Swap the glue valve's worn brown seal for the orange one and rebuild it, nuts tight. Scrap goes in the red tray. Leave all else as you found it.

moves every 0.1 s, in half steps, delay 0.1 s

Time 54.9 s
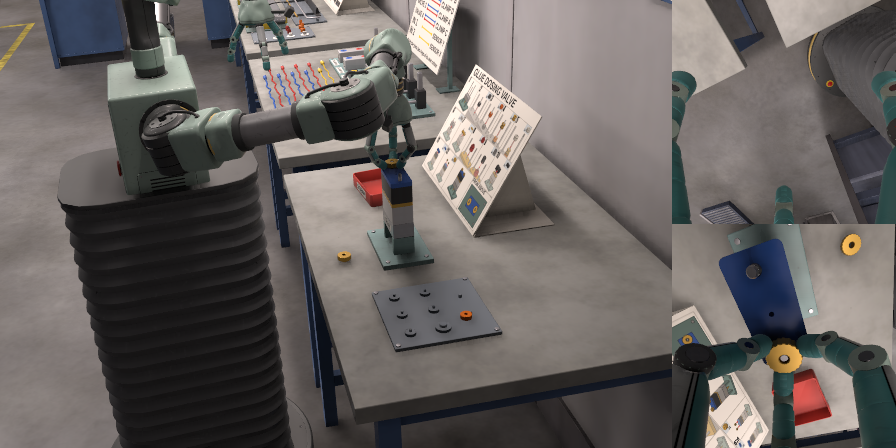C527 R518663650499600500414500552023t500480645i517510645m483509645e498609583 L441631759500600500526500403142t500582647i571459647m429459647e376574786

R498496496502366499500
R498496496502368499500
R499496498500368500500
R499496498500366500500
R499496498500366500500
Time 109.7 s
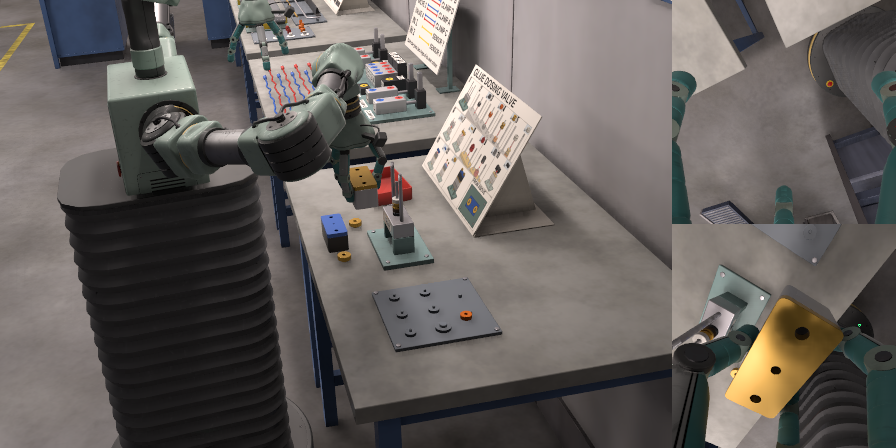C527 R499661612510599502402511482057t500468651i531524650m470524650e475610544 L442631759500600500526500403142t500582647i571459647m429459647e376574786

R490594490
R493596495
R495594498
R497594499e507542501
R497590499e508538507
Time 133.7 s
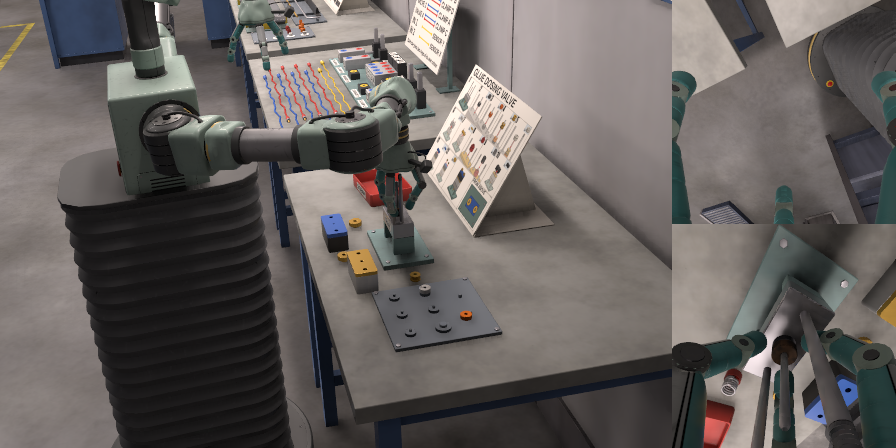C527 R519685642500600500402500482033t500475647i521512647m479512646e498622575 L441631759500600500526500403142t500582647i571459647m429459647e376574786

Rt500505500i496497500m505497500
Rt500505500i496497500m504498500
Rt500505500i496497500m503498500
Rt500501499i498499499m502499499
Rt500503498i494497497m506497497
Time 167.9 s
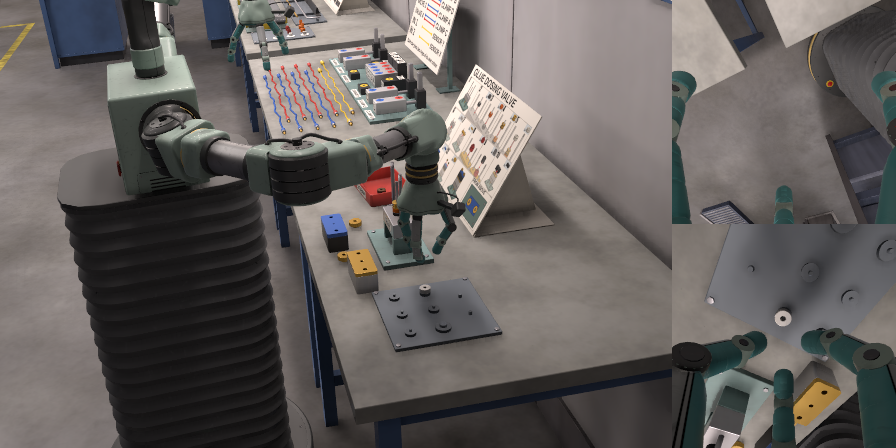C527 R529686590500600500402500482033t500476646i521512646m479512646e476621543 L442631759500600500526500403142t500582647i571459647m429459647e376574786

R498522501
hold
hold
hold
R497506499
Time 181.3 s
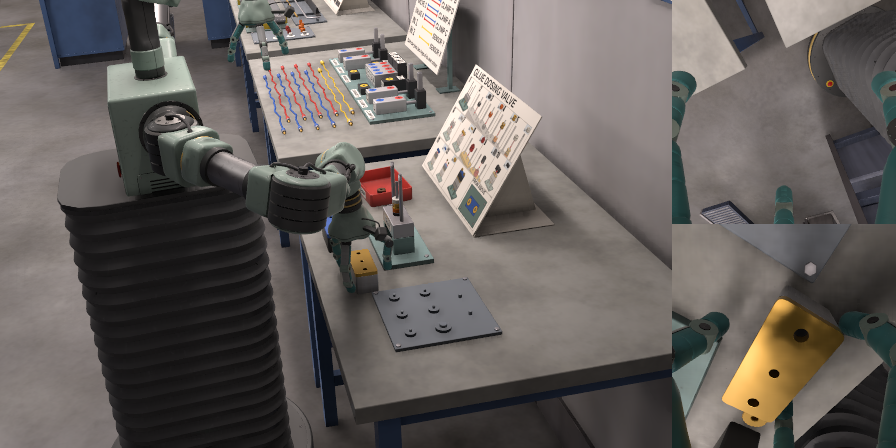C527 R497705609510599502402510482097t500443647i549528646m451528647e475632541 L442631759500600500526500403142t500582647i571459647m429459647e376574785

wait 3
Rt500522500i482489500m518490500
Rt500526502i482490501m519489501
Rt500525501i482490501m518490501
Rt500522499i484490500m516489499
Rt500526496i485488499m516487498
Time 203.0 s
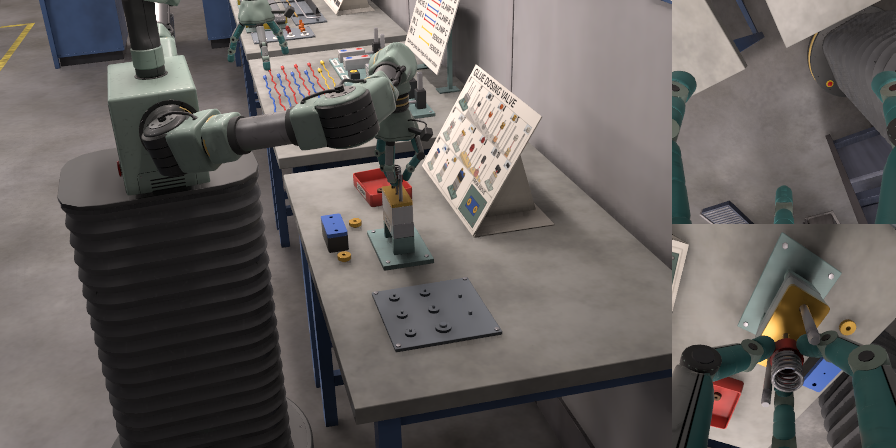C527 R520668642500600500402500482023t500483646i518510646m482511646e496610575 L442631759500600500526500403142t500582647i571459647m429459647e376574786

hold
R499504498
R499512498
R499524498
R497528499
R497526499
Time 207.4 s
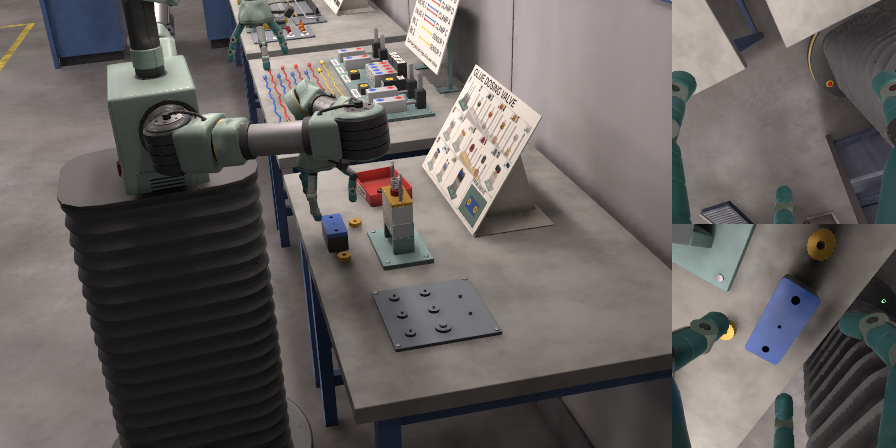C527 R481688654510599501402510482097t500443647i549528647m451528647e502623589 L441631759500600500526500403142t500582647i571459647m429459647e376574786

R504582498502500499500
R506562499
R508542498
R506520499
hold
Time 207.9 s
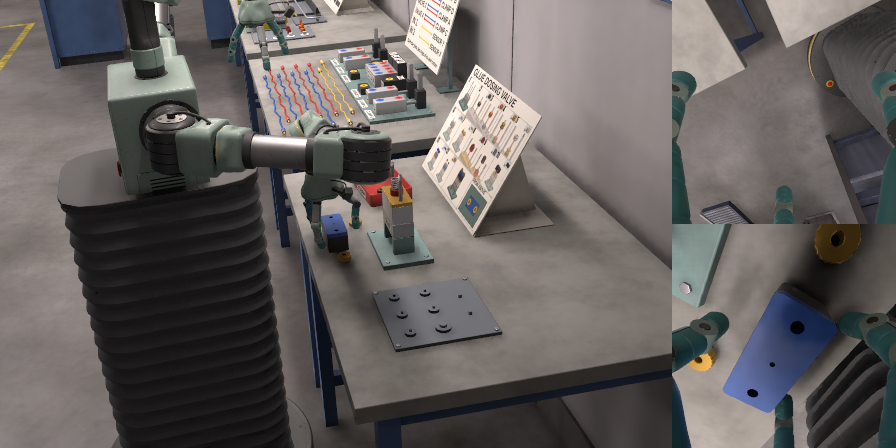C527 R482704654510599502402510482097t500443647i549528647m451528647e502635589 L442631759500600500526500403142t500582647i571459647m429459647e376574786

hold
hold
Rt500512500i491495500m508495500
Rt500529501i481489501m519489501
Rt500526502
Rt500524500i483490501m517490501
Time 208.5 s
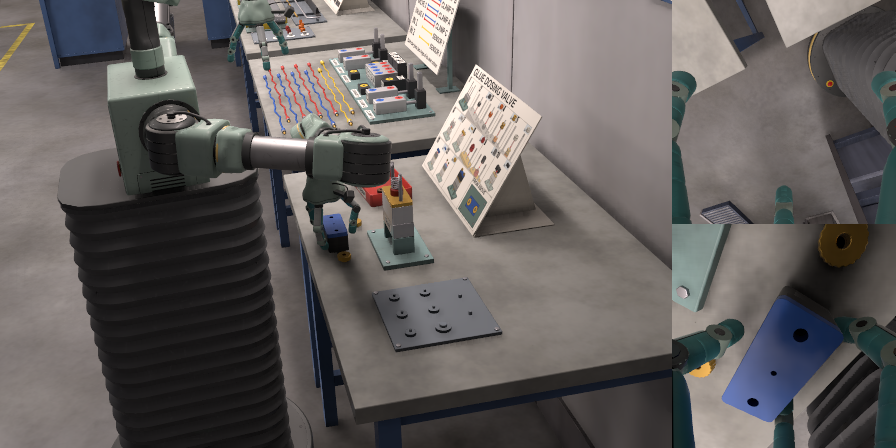C527 R482705654510599502402510482069t500462648i539523647m461523647e502635589 L441631759500600500526500403142t500582647i571459647m429459647e376574786

R499498498t500526496i484489499m516489499
Rt500529494i485487498m515486498
Rt500529493i490486498m511486498
Rt500527492i493485498m508485498
Ri495485498m506485498
hold
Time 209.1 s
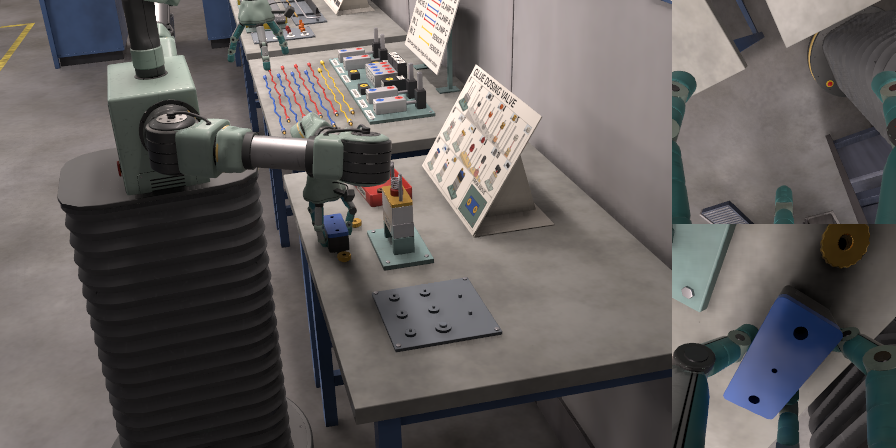C527 R483705654511599502402511483056t500468652i530524650m470524650e502635589 L441631759500600500526500403142t500582647i571459647m429459647e376574786

hold
R495496496
R495486496
R496470497
R497448499
R497428499
R496410497
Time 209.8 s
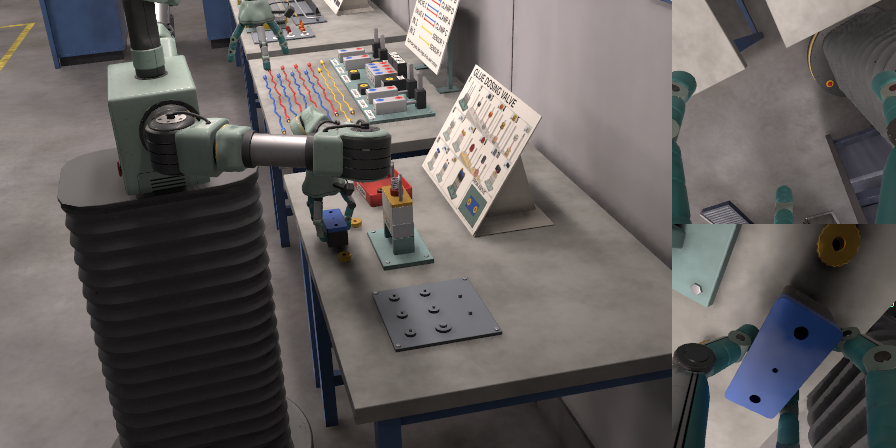C527 R482700654510599502402510482057t500468652i530524650m470524650e502633589 L442631759500600500526500403142t500582647i571459647m429459647e376574786

R499398498
R499390498
R502388499
R503388496
R509388495
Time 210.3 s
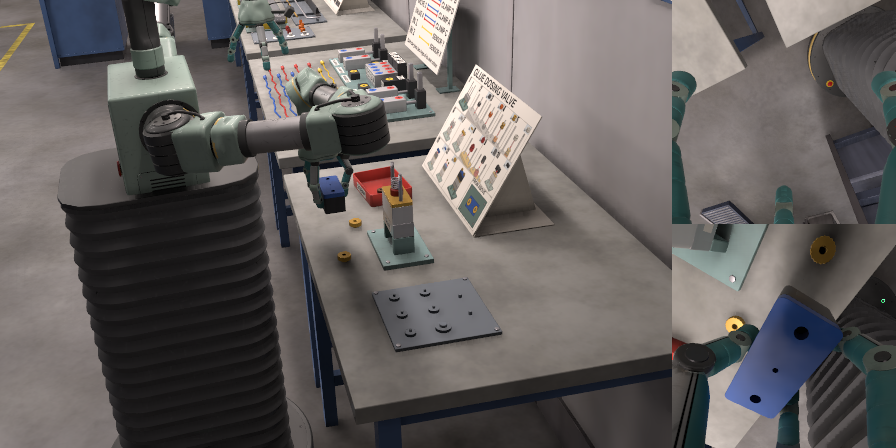C527 R483678654510599502402511482057t500468651i530524650m470524650e501618587 L441631759500600500526500403142t500582647i571459647m429459647e376574786

R514390492
R526394488
R537400484
R552414478
R566430475
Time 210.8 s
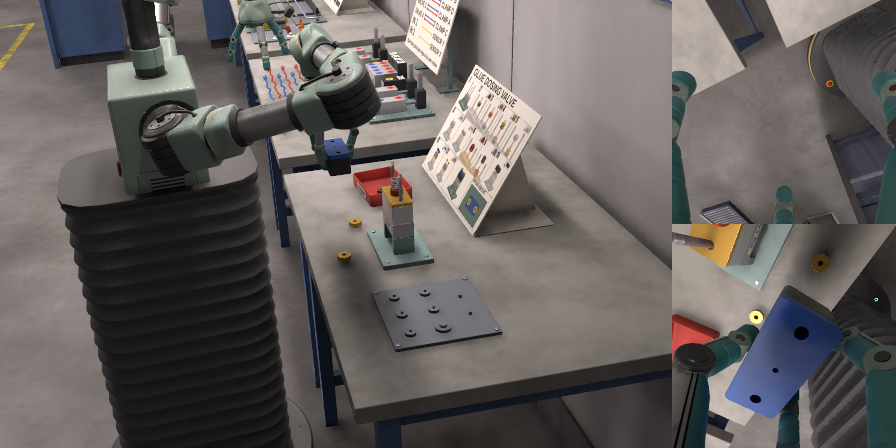C527 R488656652510599502402510482057t500468651i530524650m470524650e497604583 L441631759500600500526500403142t500582647i571459647m429459647e376574786

R579454470501500497500
R589474467
R594490464
R594498464
R583506468
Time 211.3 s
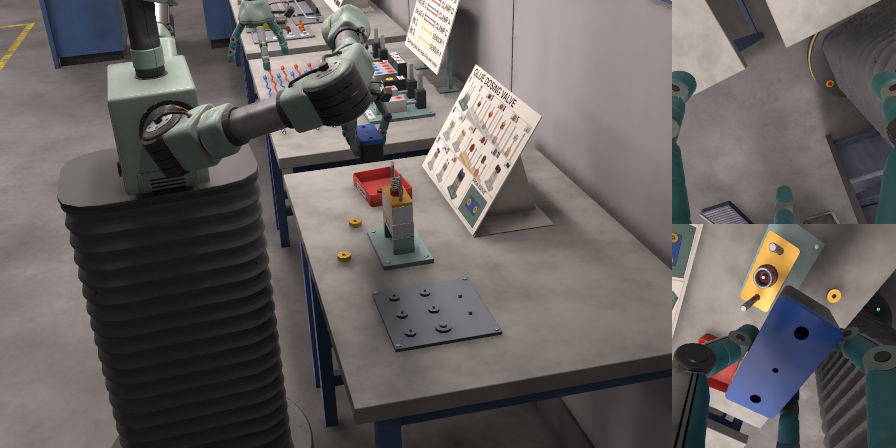C527 R506649646511599502402511482056t500468651i530524650m470524650e493599576 L442631759500600500526500403142t500582647i571459647m429459647e376574786

R566510475
R541512484
R522510490
R507506496
hold
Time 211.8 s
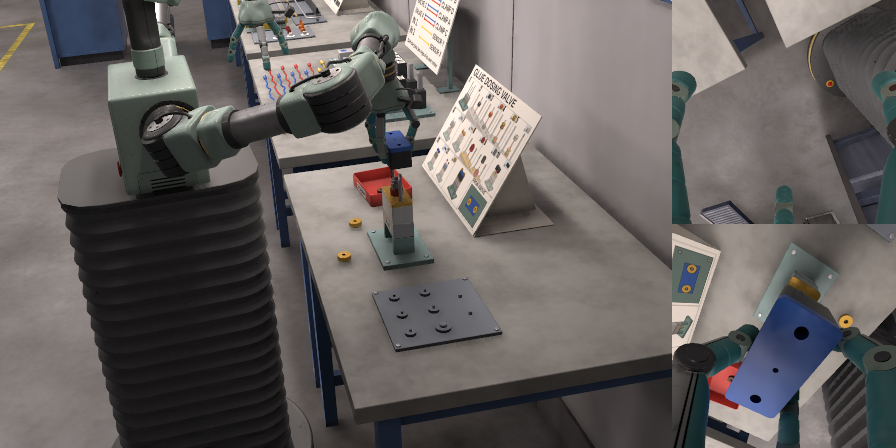C527 R518652641511599502402511482056t500468651i530524650m470524650e492601573 L442631759500600500526500403142t500582647i571459647m429459647e376574786

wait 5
R496494500
hold
hold
hold
hold
R496496497
R495498496501502502500
R495502496
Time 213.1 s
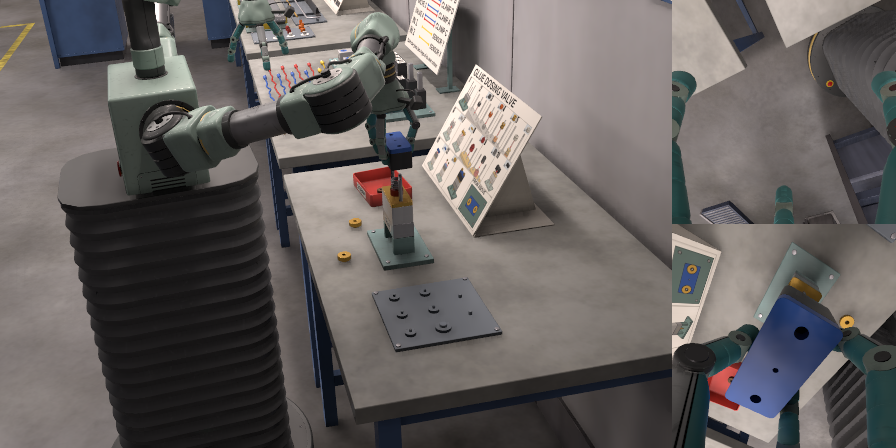C527 R518652642511599502402511482056t500468651i530524650m470524650e492602573 L442631759500600500526500403142t500582647i571459647m429459647e376574786

R496506497
R497508499
R497510499
R497510499
R496510497
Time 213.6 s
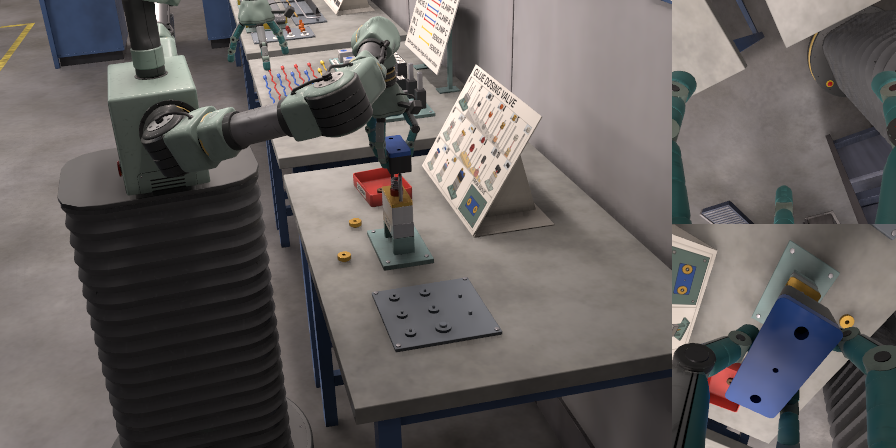C527 R518655641510599502402510483056t500468651i530524650m470524650e493603573 L442631759500600500526500403142t500582647i571459647m429459647e376574786

R496508497500500500500
R496508497
R497504499
hold
hold
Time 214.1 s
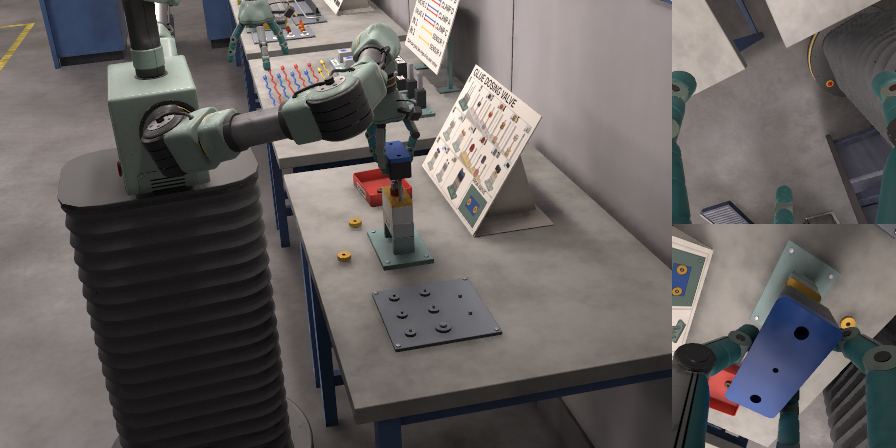C527 R518658641510599502402510483056t500468651i530524650m470524650e493605572 L442631759500600500526500403142t500582647i571459647m429459647e376574786

hold
R497498499
R497502499
R497506499
R496508497
R498508496
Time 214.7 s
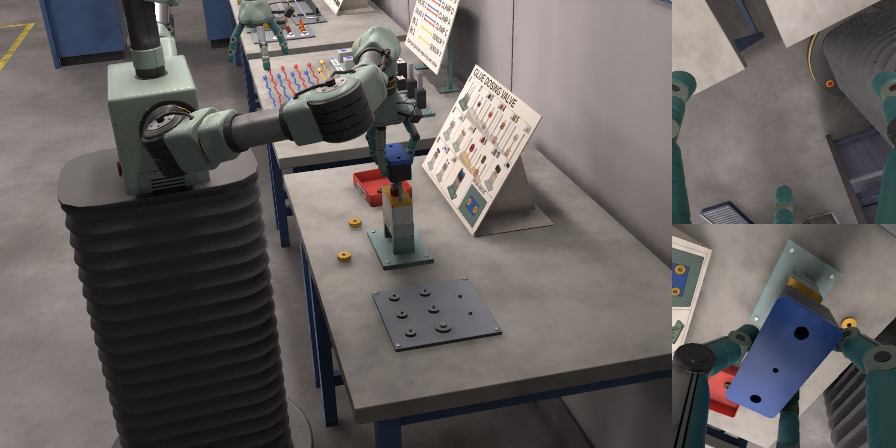C527 R518659641510599502402510483056t500468651i530524650m470524650e494606572 L442631759500600500526500403142t500582647i571459647m429459647e376574786

R498508496
R499512498
R499516498
R499520498
R499496498
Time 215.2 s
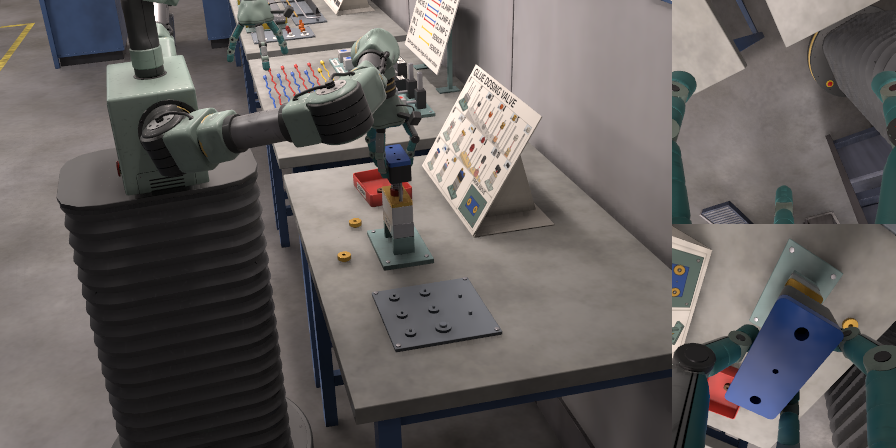C527 R518660641511599503402511483056t500469651i530524650m470524650e494607572 L441631759500600500526500403142t500582647i571459647m429459647e376574786

hold
hold
hold
hold
hold
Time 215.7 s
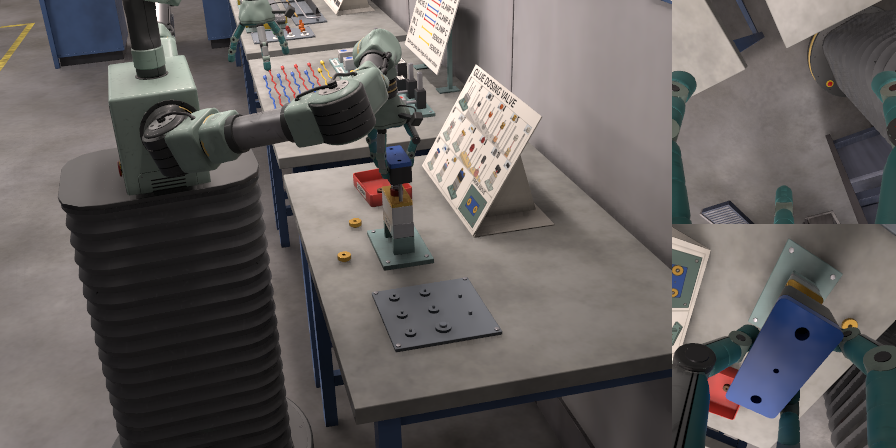C527 R518660641510599502402510483056t500469651i530524650m470525650e494606572 L442631759500600500526500403142t500582647i571459647m429459647e376574786

R497492499
R496490497
R496488497
R496490497
R496496497
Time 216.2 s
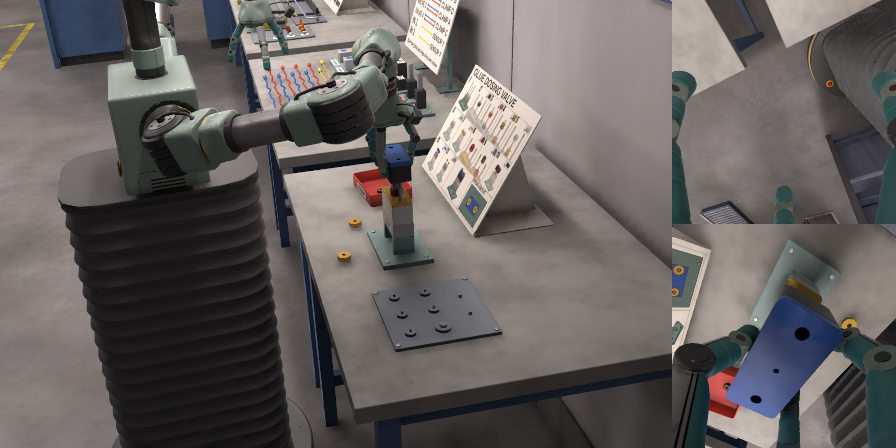C527 R518659641510599502402510483056t500469651i530524650m470525650e494606572 L442631759500600500526500403142t500582647i571459647m429459647e376574786

R496502497
R497506499
R497510499
R497510499
R496510497
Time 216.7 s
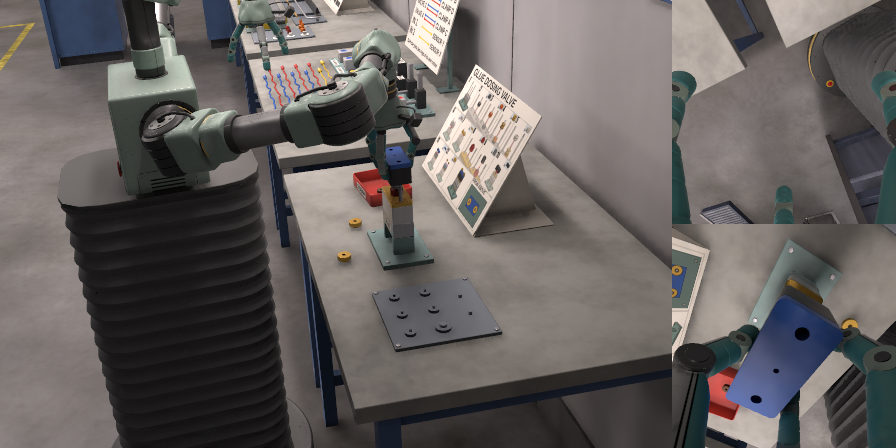C527 R518661641510599502402510483056t500469651i530524650m470525650e494607572 L442631759500600500526500403142t500582647i571459647m429459647e376574786

R496508497
R496510497
R496510497
R496510497
R497508499
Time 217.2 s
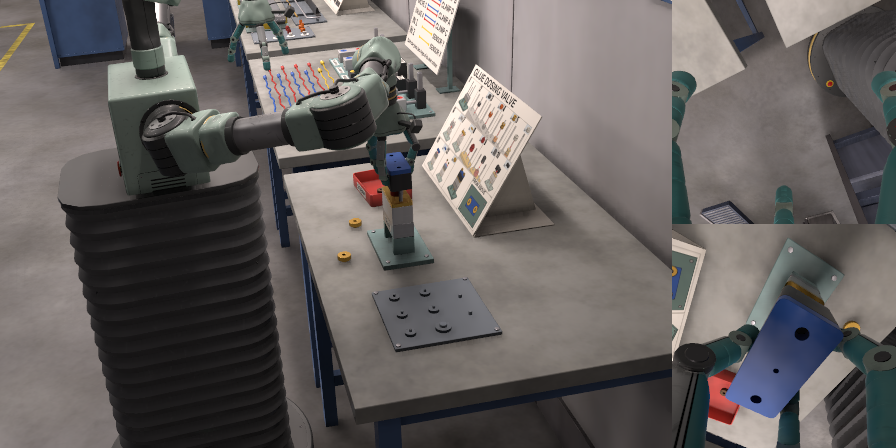C527 R518664641510599502402510483056t500469651i530524650m470525650e494609572 L442631759500600500526500403142t500582647i571459647m429459647e376574786

R497508499
R496510497
R496510497
R496510497
R497508499
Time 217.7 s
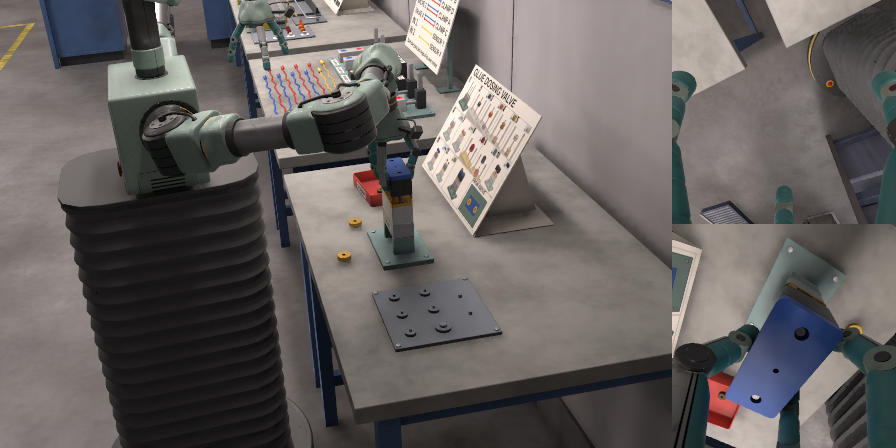C527 R518667641510599502402510483056t500469651i530524650m470524650e494611572 L442631759500600500526500403142t500582647i571459647m429459647e376574786

R496508497
R496508497
R496510497
R497510499
R495508498
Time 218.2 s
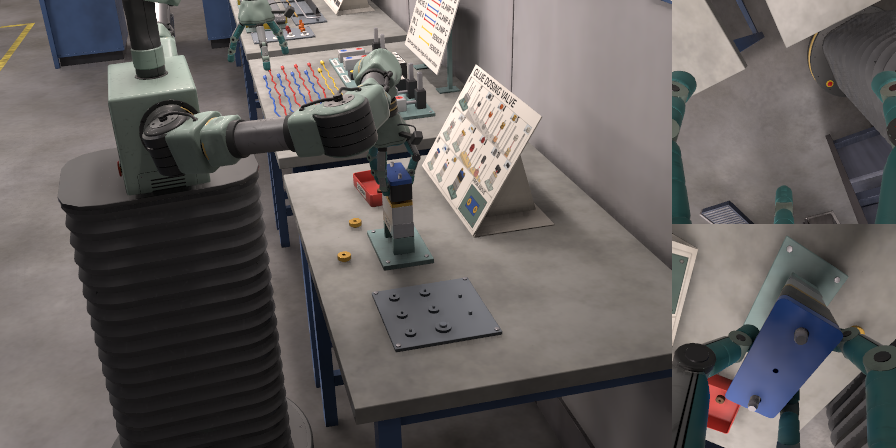C527 R518670641510599502402510483056t500469651i530524650m470524650e495612571 L442631759500600500526500403142t500582647i571459647m429459647e376574786

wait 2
Rt500522493i495488498m506487498
R495498498t500509498i498495500m502495500
R492498498t500499500i501500500m499500500
R489498497t500498500i502501500m498501500
R489492497t500497499i503502499m497502499
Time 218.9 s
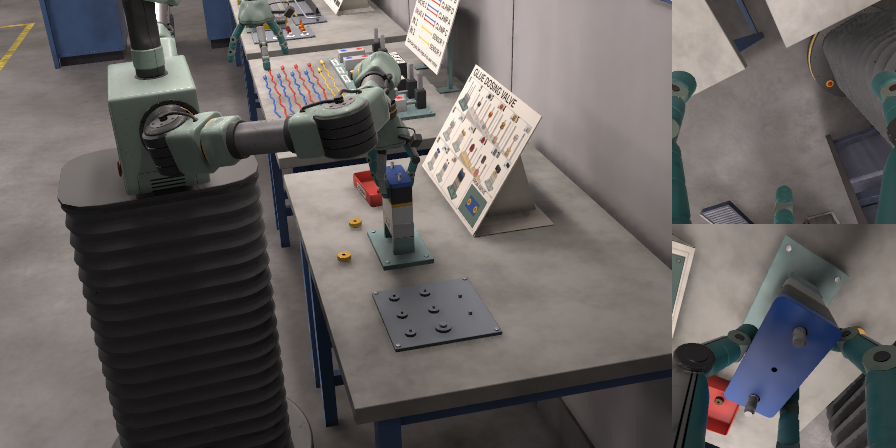C527 R517671641510599502402510483057t500467652i530524650m470524650e495613571 L442631759500600500526500403142t500582647i571459647m429459647e376574786

R489486497t500497499i504503499m496503499
R492480498t500493496i507501498m493501498
R495474498t500489495i511502498m489502498
R496458497t500483494i516504498m484504498
R499442498t500483497i517506499m483506499
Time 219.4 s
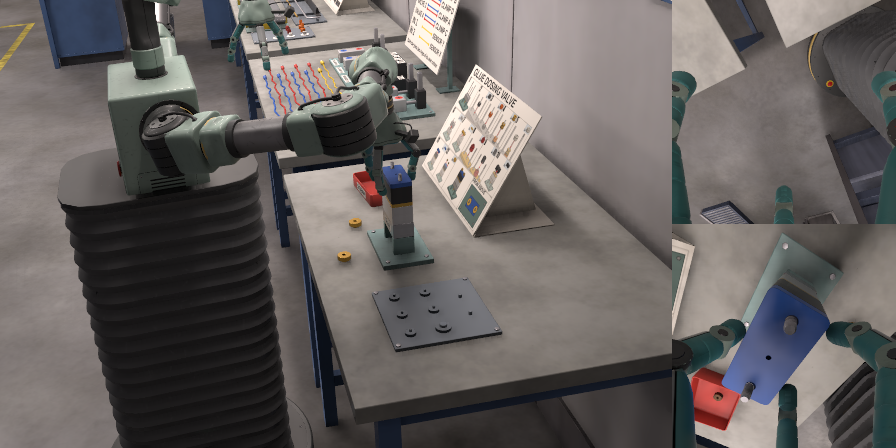C527 R516668641510599502402510483078t500454648i540526648m461526648e494612571 L441631759500600500526500403142t500582647i571459647m429459647e376574786

R499430498t500491500i510504499m490503499
R498430501t500498501i502500499m498500499
R497444499
R497460499i498498500m502498500
R498478496t500501500
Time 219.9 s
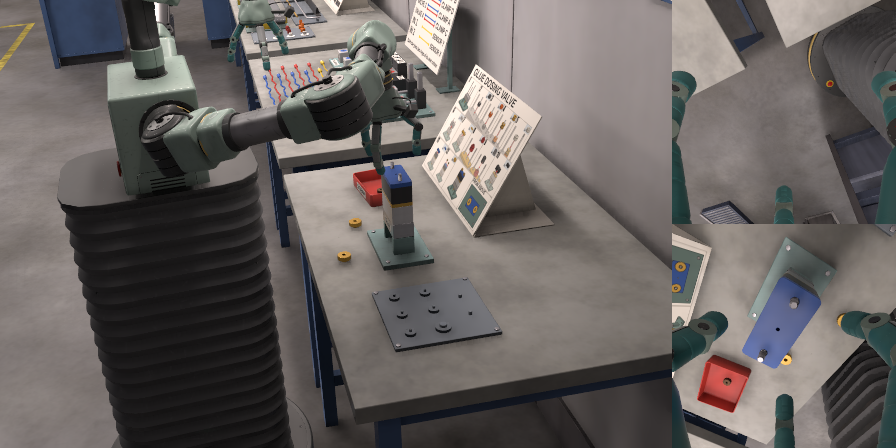C527 R516655641510599502402510483100t500442646i550529646m450529647e493604572 L441631759500600500526500403142t500582647i571459647m429459647e376574786

hold
hold
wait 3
R499500498
hold
hold
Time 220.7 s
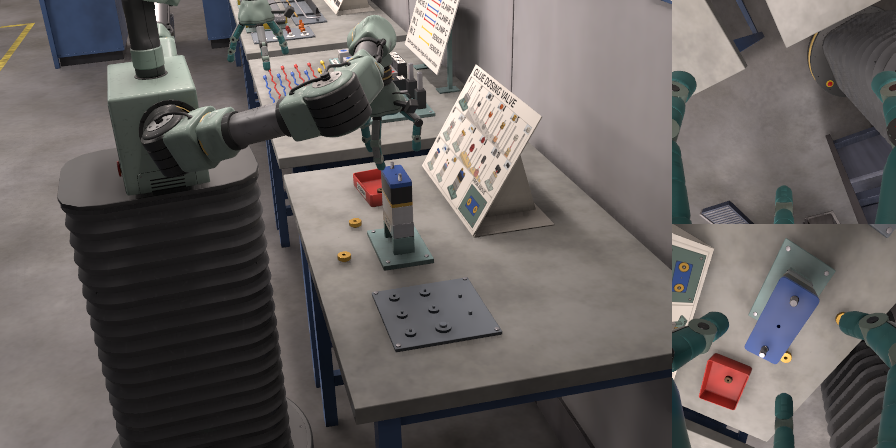C527 R516654641510599502402510483098t500443646i550528647m451528647e492603572 L441631759500600500526500403142t500582647i571459647m429459647e376574786

hold
R490498494500494500500t500503500i497498500m503498500
R477498492498486501500t500511500i490494500m510494500
R457500485496470502500i490494500
R438506479495452503500t500508500i490494500m510494500
R421520473495428503500t500511500i490494500m510494500
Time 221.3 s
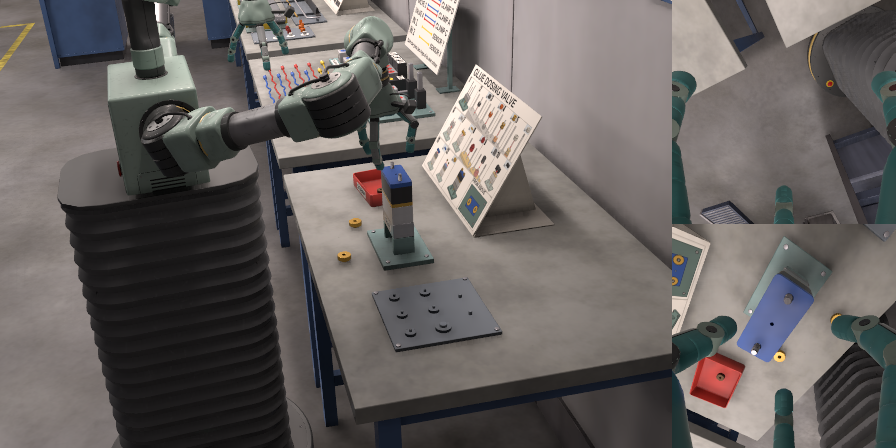C527 R513654640509600502403510476081t500451646i542524647m458524647e492603571 L442631759500600500526500403142t500582647i571459647m429459647e376574786

R413534470493408504500t500511500i489494500m511494500
R414554472491392505500t500512500i489494500m511494500
R424568473491386505500t500505500i495497500m505497500
R441582480494386506500t500505500i496498500m504498500
R455588484494390506500t500504499i495497498m505497498
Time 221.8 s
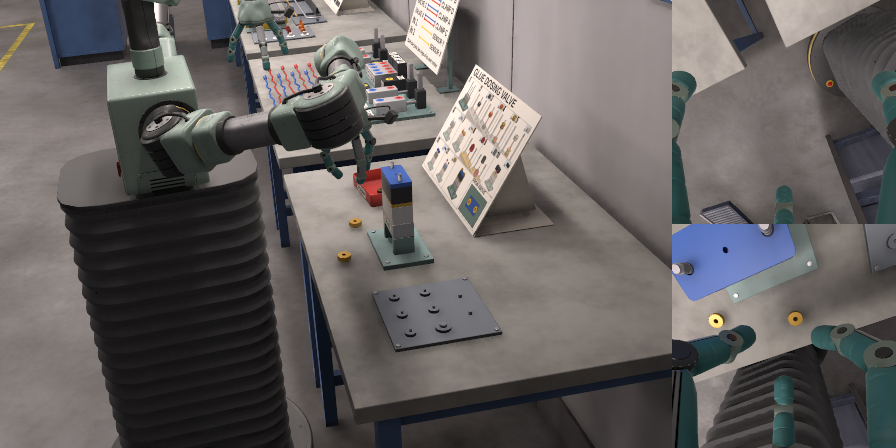C527 R496663634506600501440504420050t500466647i528516647m472516647e489606564 L441631759500600500526500403142t500582647i571459647m429459647e376574786

R469592490496396505500t500514495i481489492m519489492
R480592493496404505500t500504499i494497498m506497498
R488586495498416505500t500511497i487492495m513492495
R494578497498432505500t500494503i510506504m490506504
R497558499499452503500
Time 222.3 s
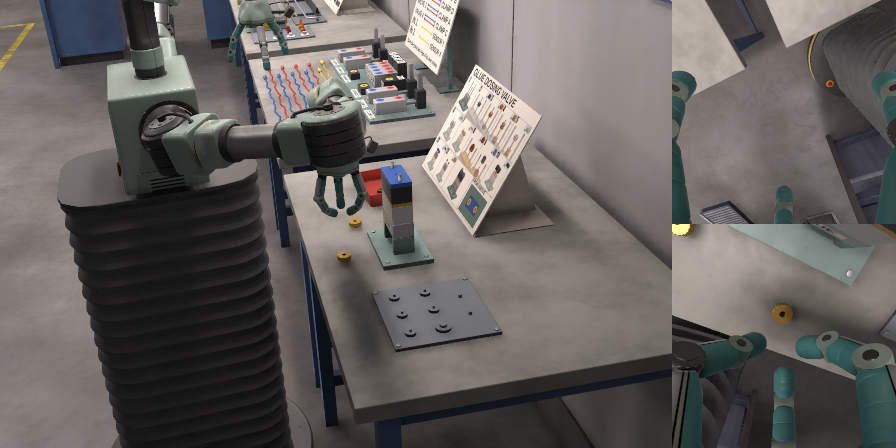C527 R489683632501600500513500401025t500476644i516509643m484509643e491615563 L442631759500600500526500403142t500582647i571459647m429459647e376574786

R499540498500470500500
R497520499502484499500
hold
hold
R499498498500500500500
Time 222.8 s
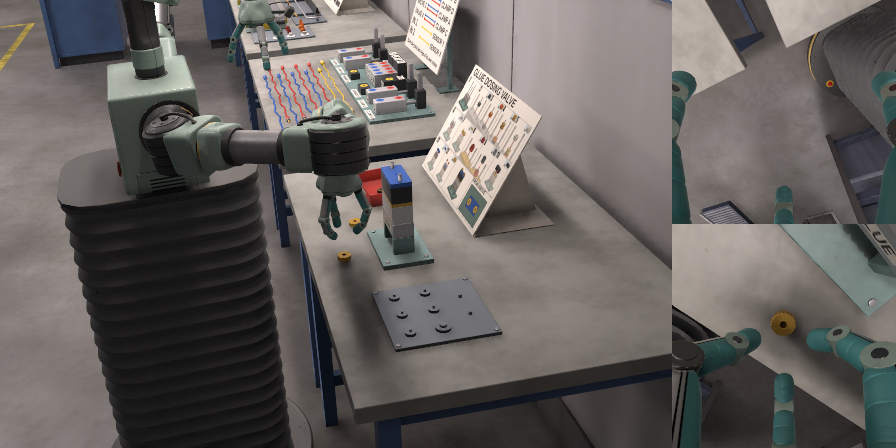C527 R489692632500600500536500407043t500470647i526515646m474515646e492619563 L442631759500600500526500403142t500582647i571459647m429459647e376574786

hold
hold
R497506499
R497518499
R497540499e507518508
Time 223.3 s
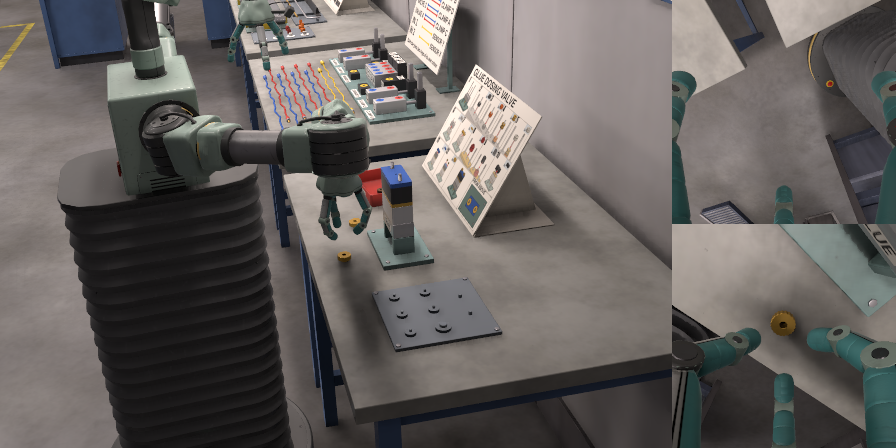C527 R489692632500600500536500407044t500470647i526515646m474515646e492619563 L442631759500600500526500403142t500582647i571459647m429459647e376574786

R497556499
R497562499
R497560499
R499546498
R499532498
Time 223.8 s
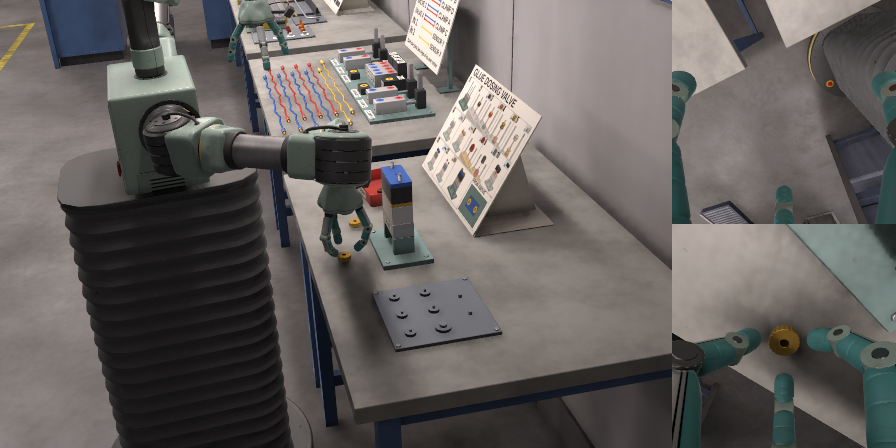C527 R489703632500600500536500407044t500470647i526515646m474515646e493625565 L442631759500600500526500403142t500582647i571459647m429459647e376574786

hold
hold
hold
hold
Rt500505500i493496500m507496500
Ri491495500m508495500
